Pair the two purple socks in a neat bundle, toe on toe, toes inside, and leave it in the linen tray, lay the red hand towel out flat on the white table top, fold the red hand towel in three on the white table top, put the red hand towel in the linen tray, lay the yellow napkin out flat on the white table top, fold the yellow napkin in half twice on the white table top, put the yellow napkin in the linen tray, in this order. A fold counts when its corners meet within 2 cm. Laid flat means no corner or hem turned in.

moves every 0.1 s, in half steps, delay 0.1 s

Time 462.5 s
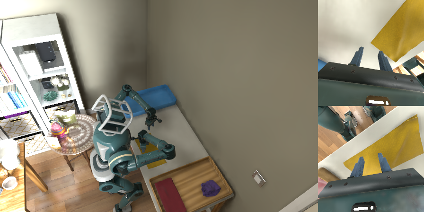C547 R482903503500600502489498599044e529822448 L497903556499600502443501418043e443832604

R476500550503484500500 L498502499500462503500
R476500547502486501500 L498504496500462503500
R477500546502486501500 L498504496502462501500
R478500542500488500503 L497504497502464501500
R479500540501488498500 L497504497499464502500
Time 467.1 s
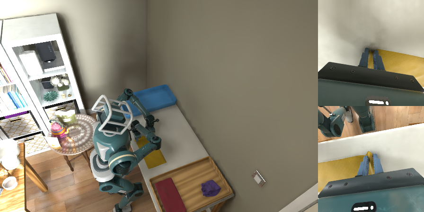C547 R465922536503600496455505589013e508847480 L497923551502600497545496411014e444843602

R501506493496500499500 L504506495496500499500
R501506493496500499497 L501506496496500499497
R501506493496500499500 L501506496497500497500
R501506493496500499500 L501506498497498497500
L501506498497498497500
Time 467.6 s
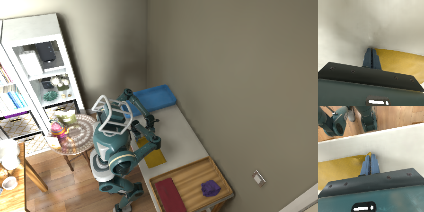C547 R466922535504600493455508589004e507847480 L498923550503600494545493411003e444843603

R500506497497500500500
hold
hold
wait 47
R501498493 L503498497500500500500
R503488490502502501500 L505490494
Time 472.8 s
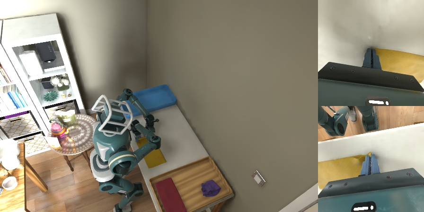C547 R466922535505600491455510589004e507846481 L498923549504600492545491411003e443843603

R506474487502502501495e519494484 L509476486502500501500
R507464485502502501500 L510464482504502501500
R508462481503500503500 L510460479504502501500
R511462478503500503500 L511460478
R512464476503502503500 L512464476503500503500
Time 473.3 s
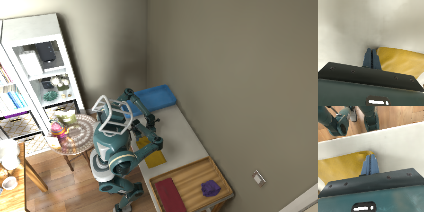C547 R467915531503600493456508589002e512844477 L499916546503600494544493411003e446841602

R513466475 L515466473503502503500
R513468472503502500500 L516468469503502503500
R515468470 L517466467
R516468469502500501500 L518468466503500500500
R517472467503500503500 L518472466504500501500
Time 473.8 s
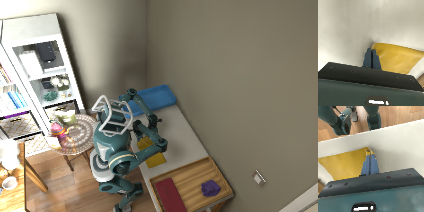C547 R471906524503600496457505590002e519838469 L503907538502600496544496410003e454838598

R518478466 L518476463
R518482466502502501500 L518482463502502501500
R517488465502502501500 L517488465502502501500e537486471
R517492465 L518492466503502503500
R517494465502500501500 L520496464
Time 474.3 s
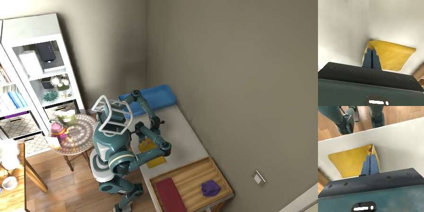C547 R476900515501600498457502590002e525835459 L508901529501600499543499410003e464835591

R517494467503502503500 L518496463503500500500
R517496467 L517498465503500500500
R518496466502500501500 L520496464503502500500
R518498466504500501500 L518496463502502501500
R517500465 L518496463502500501500
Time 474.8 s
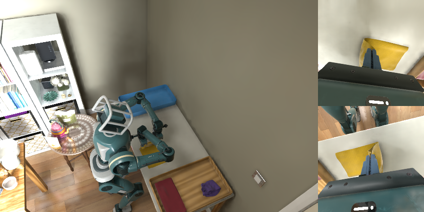C547 R480898506500600500458500591002e530834448 L513900519500600502542502409003e473834582

R517500465502502501500 L518498463503500500500
R518500466502502501500 L518500463504502501500
R520504464 L518504463
R518508463503500503500 L518510463
R517516465 L518516463502500501500
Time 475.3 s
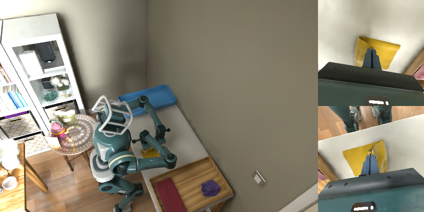C547 R485898497499600503459497591002e532834435 L518900509498600504541505409003e481834572

R517522465503502500500 L518522463504502501500
R517526465503502500500 L518526463
R516528466e499508452 L517530465503500500500
R516530469503500503500 L516530469502500501500
R515532473 L516530472502502501500
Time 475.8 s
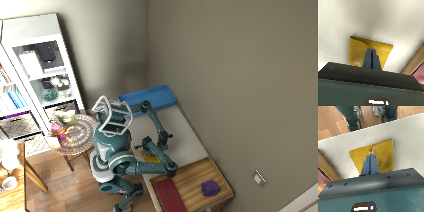C547 R490904487498600505460494591002e533837422 L522906500497600507540507409003e486837561

R513534475503502503500 L513534475503502500500
R512532479504502501500 L512532476503502500500
R510534479 L511534478503500500500
R508536481503502500500 L511534481504500501500
R507530485 L507528485
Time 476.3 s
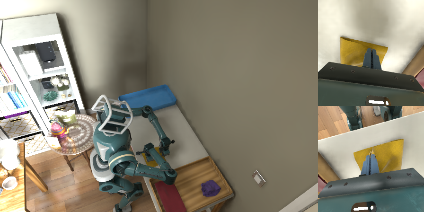C547 R493913481496600508461491591002e531841411 L526914493496599509539510408003e489842551

R505520491502502501500 L503518490
R503510497502500501500 L503508497
hold
hold
L500500500
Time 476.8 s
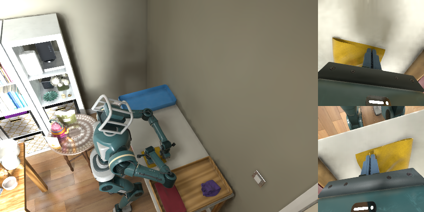C547 R494918479496599510461489592002e530843408 L527918491496599511539511409003e489844546

hold
R501500498 L503502500
R501502496 L504502498
R501502493 L506502500
R501504493 L508502499
R501504493 L508502499
R501504493 L508502499
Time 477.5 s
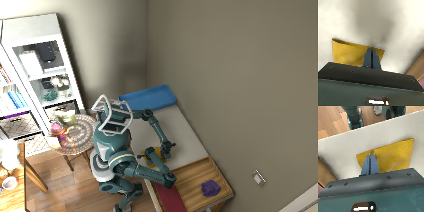C547 R495918478496599510461489592002e530843406 L528919491496599511539511409003e489844546

R501504493 L506502500
R501504493 L506502500
hold
hold
L503500503
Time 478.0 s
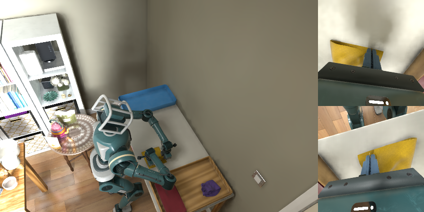C547 R495919476496599510461489592002e529843405 L529919490496599511539511409003e489845544

hold
R497500497499500502515 L504500501502500501507
R498500496499500502507 L504500498
R501500493500500500507 L502500494500500500511
R503500490498500499500 L502500491497500497500
R506502487496500499503 L505500488495500496514
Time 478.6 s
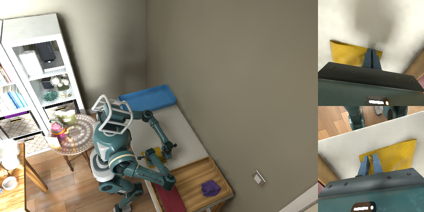C547 R495919475496599510461489592013e529843404 L530919490495599511539512409007e490845543

R509502484493500496500 L506502487494500498500
R508502481491500495500 L507502485491500498500
R508502481488500495500 L507502485488500495500
R508504481488500495505 L506500487487500494505
R507504482488500495500 L505500488487500494500
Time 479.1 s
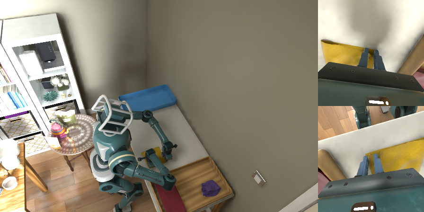C547 R497919470499600502461498592021e529842404 L532920486499600503539503408021e489846544

R507502482488500495500 L503502490488500495500
R505500488490500497500 L502502491493500496500
R504500493494500498506 L502500494494500498506
R501492496 L501492498498500499500
R500482500502500501504 L499484504502500501504
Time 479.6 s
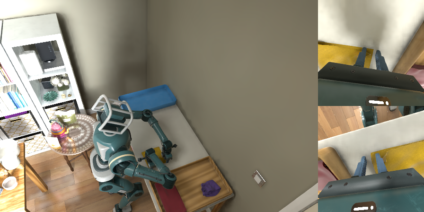C547 R498920467502600494461506592027e530842406 L533920484502600495539494408028e488847547

R498468506504500501500e502478494 L498470506504500501500
R497460510506500502503 L496460507506500502503
R497454510506500502500 L497454510506500502500
R498454509506500502500 L496456507506500502500
R496462507 L498466506506500502500
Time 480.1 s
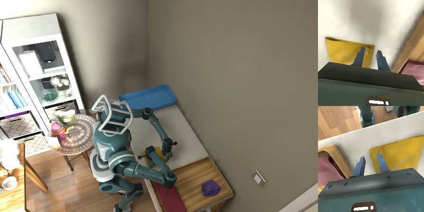C547 R498910469501600498461502592034e530837404 L532911486501600499539499408035e489842548

R498474506503500503500 L497476503
R499488502 L497488503
R500496500500500500504 L499496502500500500504
hold
R500500500500500500497
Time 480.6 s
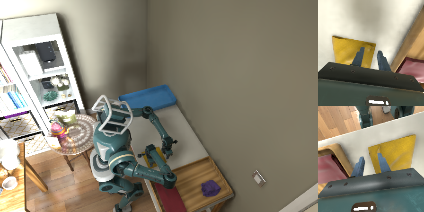C547 R497905470500600500461500592038e530834403 L531906486500600501539501408039e490839548

hold
hold
hold
R499502504500506500500 L500500500500500500503
R499506507500514500500
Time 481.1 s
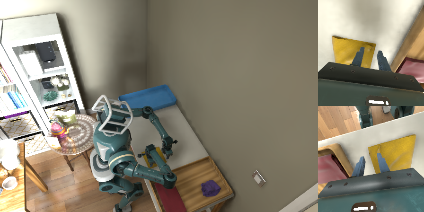C547 R497905470500600500461500592036e530834402 L531906486500600501539501408039e490839548

R500510513500522500500 L500500500500500500494
R500512516500528500505
R499516520500534500500
R498518521501538498500
R499520520501536498497
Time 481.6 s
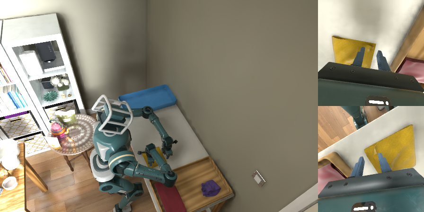C547 R497908474500600500485500599041e531837406 L531906486500600501539501408036e490839548

R499520517500532500500
R498518514500526500500
R498518509500518500500
R499516504e500506506
R500518500
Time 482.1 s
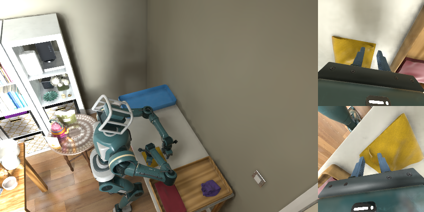C547 R497913478500600500509500600038e531842411 L531906486500600501539501408036e490839548

R502518501
R500520500
R500518500
R500516500
R500512500
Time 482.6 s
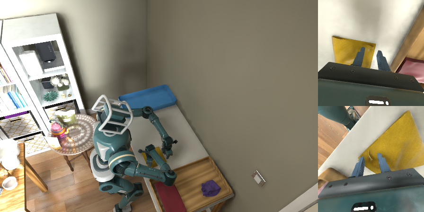C547 R497918478500600500509500600038e531844412 L531906486500600501539501408036e490839548

R500508500
hold
hold
R500500500500500500493
hold
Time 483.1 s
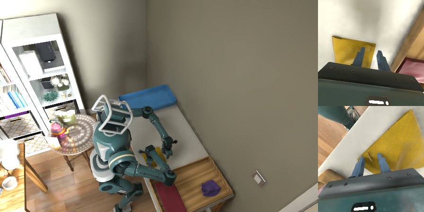C547 R497920478500600500509500600038e531845412 L531906486500600501539501408036e490839548

hold
hold
R500500500500500500493
hold
R500500500500500500493
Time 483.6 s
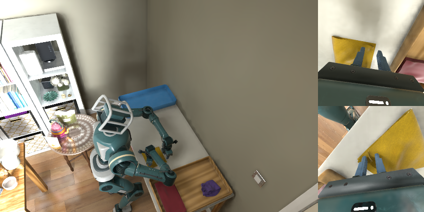C547 R497920478500600500509500600024e531845412 L531906486500600501539501408036e490839548

hold
R500500500500500500493
hold
R500500500500500500497
hold
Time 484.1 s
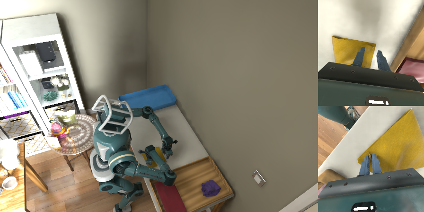C547 R497920478500600500509500600005e531845412 L531906486500600501539501408036e490839548

R500500500500500500505
hold
R500500500500500500495
hold
hold
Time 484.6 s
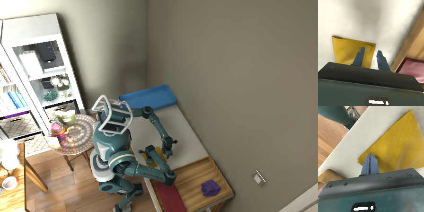C547 R497920478500600500509500600002e531845412 L531906486500600501539501408036e490839548

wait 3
R498494499503500500500
R498488499506500500500
R500480497508500499500
R498478496511500499500
R498480493511500499500
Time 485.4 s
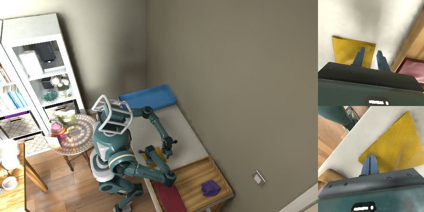C547 R497917477501600504509496600001e530844409 L531906486500600501539501408036e490839548

R498484493511500499500
R498492493511500499500
R498500493511500499500
R499504489508500499500
R501506490508500499500
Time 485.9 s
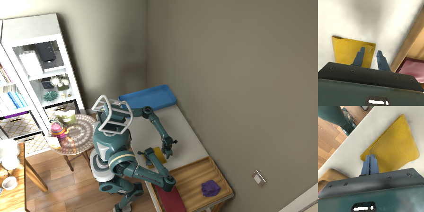C547 R497914476502599514508486599001e528843401 L531906486500600501539501408036e490839548

R501506490508500499500
R499508492508500499500
R501510493508500499500
R500512494508500499500
R500512494506500500500
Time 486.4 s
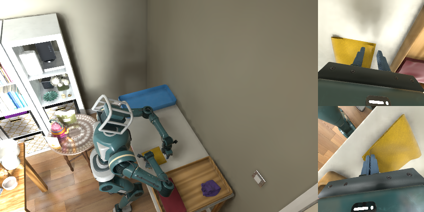C547 R497916473502598522508478597001e525844393 L531906486500600501539501408036e490839548

R500510497
R501506498503500500500
hold
hold
hold
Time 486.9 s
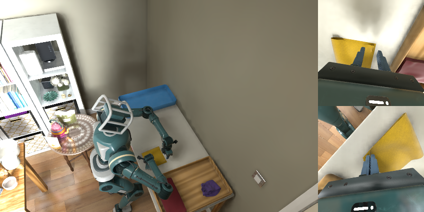C547 R497918472502597525508475596001e523845390 L531906486500600501539501408036e490839548

hold
hold
R500502497494500500514
R500504494489500501512
R499506492483500501500
R499506489480502502500
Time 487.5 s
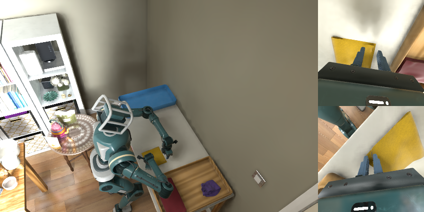C547 R497919472502598520508480598013e524845392 L531906486500600501539501408036e490839548

R499506486480500502500e515494531
R497504485480500502504
R497504485483500501500
R498504487486500501500
R498504487489500501500
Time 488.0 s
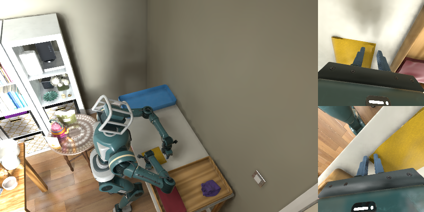C547 R496920468500600503509497600017e528845400 L531906486500600501539501408036e490839548

R498502487492500501500
R498502490
R498502493497500500504
R500496494
R500488497500500500503
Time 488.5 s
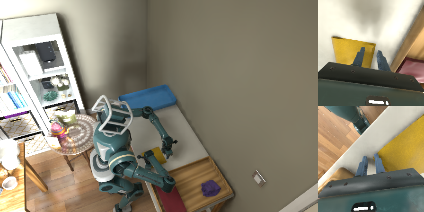C547 R495921465500600497509503600021e528845401 L531906486500600501539501408036e490839548

R500480500500500500500
R500474500500500500504
R502470507500504500500
R506466515502508501505
R508462525503512500500
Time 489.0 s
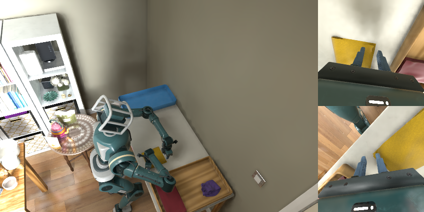C547 R496914466500600498511502599032e528842401 L531906486500600501539501408036e490839548

R511462527504516498503
R509468526504516498500
R507478519503512500500
R505490510
hold
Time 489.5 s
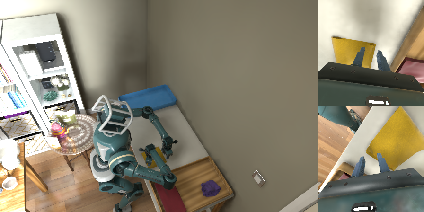C547 R498906472500600501522499597036e530838404 L531906486500600501539501408036e490839548

hold
R500500500
R500500500500500500496
R499504502
R499508502500500500486
R499514502
R497520503500500500489
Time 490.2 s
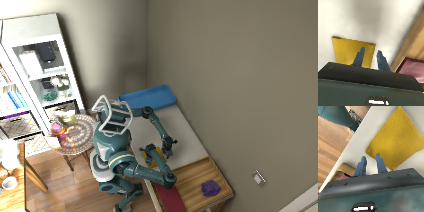C547 R498907473500600500523499597023e530839404 L531906486500600501539501408036e490839548

R497524503
R497524503500500500495
R499524502
R497524500e500506503
R498522499
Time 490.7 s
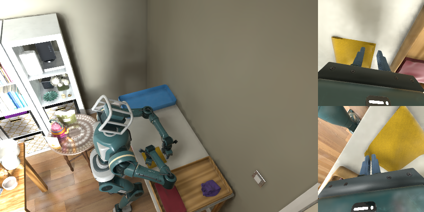C547 R498913473500600500523500597006e530842405 L531906486500600501539501408036e490839548

R498520499500500500494
R498520496
R500518494
R500516494
R500514494
